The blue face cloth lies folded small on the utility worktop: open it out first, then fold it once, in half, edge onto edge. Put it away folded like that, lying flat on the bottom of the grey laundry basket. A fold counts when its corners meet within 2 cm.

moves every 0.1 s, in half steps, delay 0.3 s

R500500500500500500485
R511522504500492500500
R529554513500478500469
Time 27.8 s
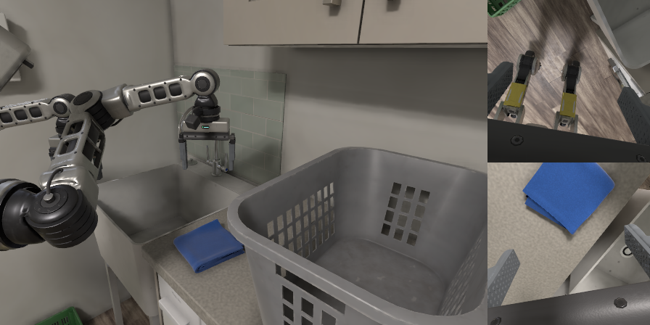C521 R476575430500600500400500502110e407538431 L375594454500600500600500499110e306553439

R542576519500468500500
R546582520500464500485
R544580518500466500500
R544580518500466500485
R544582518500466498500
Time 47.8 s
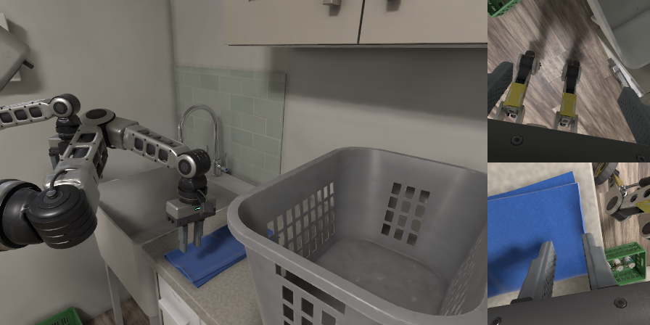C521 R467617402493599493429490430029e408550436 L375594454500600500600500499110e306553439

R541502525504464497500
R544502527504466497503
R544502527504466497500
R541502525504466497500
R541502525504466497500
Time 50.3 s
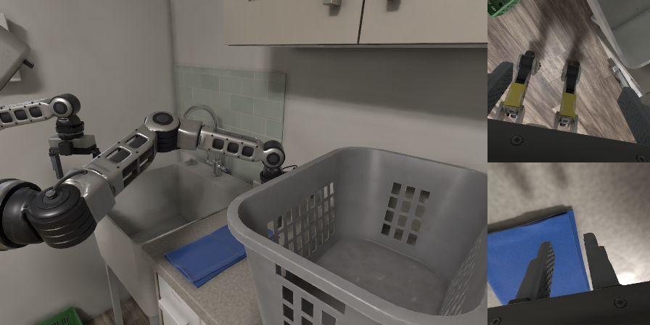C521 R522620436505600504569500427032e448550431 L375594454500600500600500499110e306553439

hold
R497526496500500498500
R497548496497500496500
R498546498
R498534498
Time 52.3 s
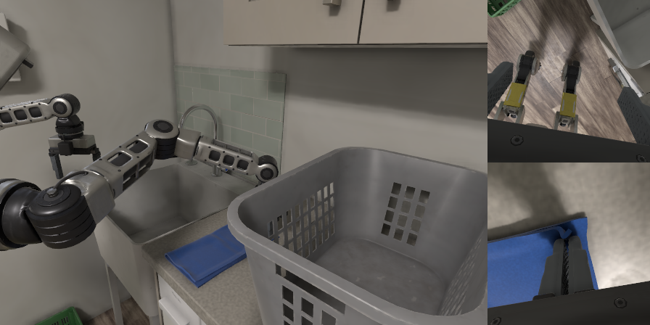C521 R519632438507600504569498427003e446556433 L375594454500600500600500499110e306553439

R454434549509498504500
R448450558509500504500
R442462562509500504500
R439472566509498504500
R437482569509498504500
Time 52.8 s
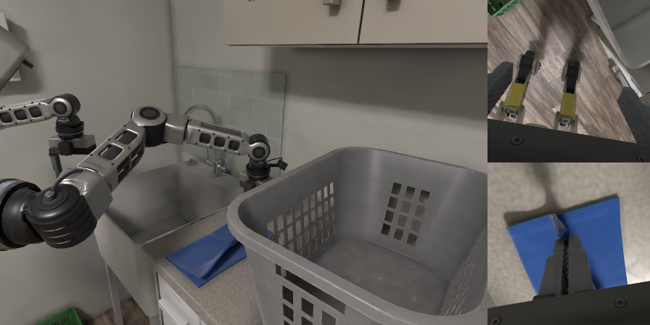C521 R508615450503599512569507428003e437546433 L375594454500600500600500499110e306553439

R438494570509498504500
R437504569509500502500
R437518567509500502500e464504505
R439528564509498504500
R446540561509498504500
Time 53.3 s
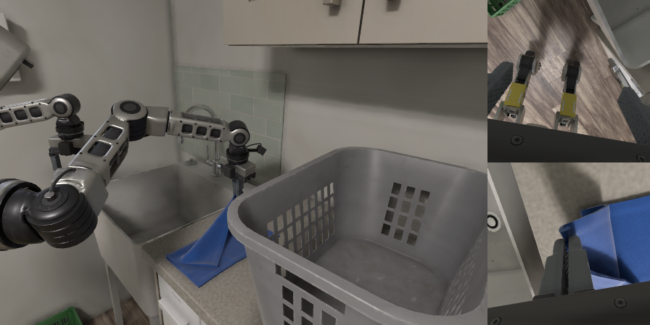C521 R491612468499598519570514430003e424545435 L375594454500600500600500499110e306553439

R455550551509498504500
R466554537509500504500
R478552524509500502510
R486544515507500503504
R490532510
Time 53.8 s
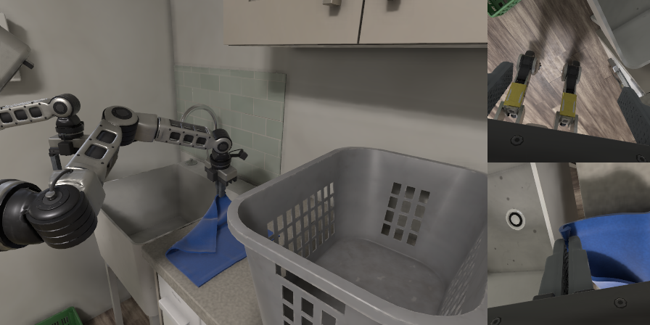C521 R478623482495596527570522432003e418550436 L375594454500600500600500499110e306553439

R493514507502500502509
R493500507502498500519
R496486503
R502474498
R512446488
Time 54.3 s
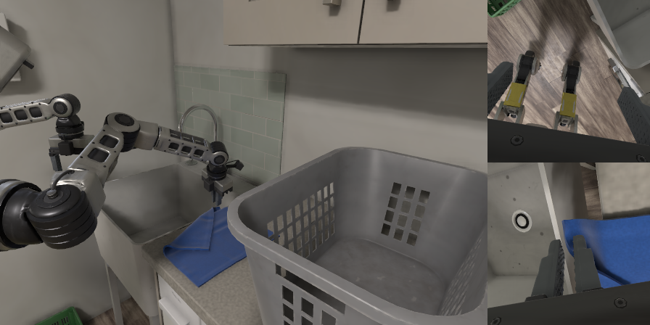C521 R475630485494595530570526433023e418553437 L375594454500600500600500499110e306553439

R519426480
R516446485
R507482493
hold
R500500500
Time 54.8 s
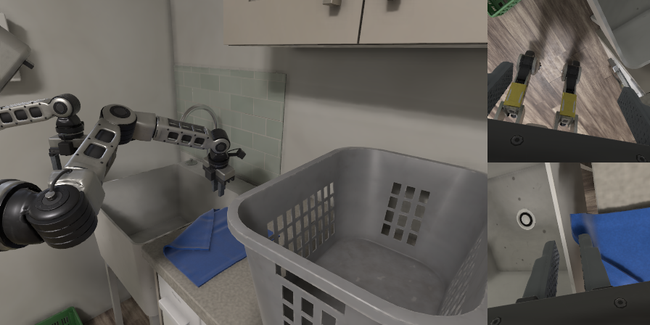C521 R478617482494595531570526433023e418546435 L375594454500600500600500499110e306553439

hold
hold
R498502470495488497500
R497504438491474496503
R496504423491470494500
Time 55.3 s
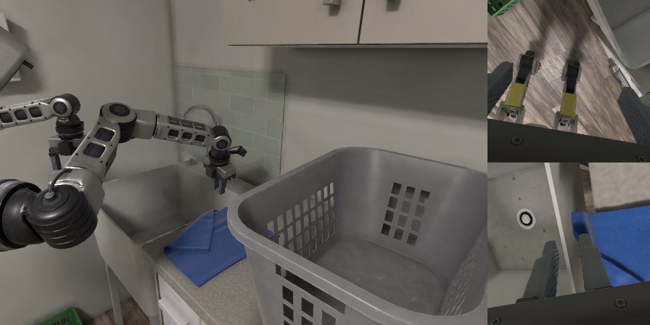C521 R478617482494595530570526433023e418546435 L375594454500600500600500499110e306553439

R498506423491470494500
R498506425489470494500
R498504425489470494500
R498504425488468492500e490482492
R498504425488468492504
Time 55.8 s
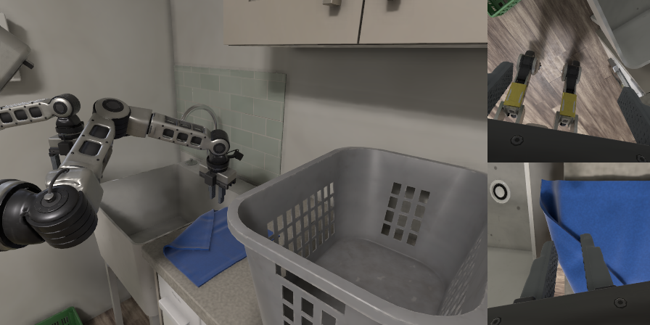C521 R477618463493598521586516452026e415542434 L375594454500600500600500499110e306553439

R496504425489470494500
R498504425489470494500
R498504425489470494500
R498504425489470494500
R498504425489470494500
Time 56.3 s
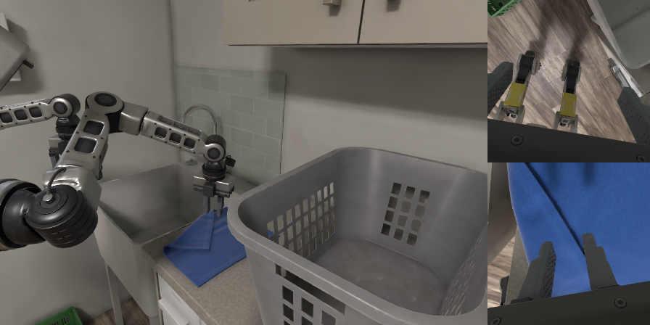C521 R477619443496599509597506477030e412539432 L375594454500600500600500499110e306553439

R499504431491472494503
R500502457493482495500
R499500484
hold
R500502500500500500500
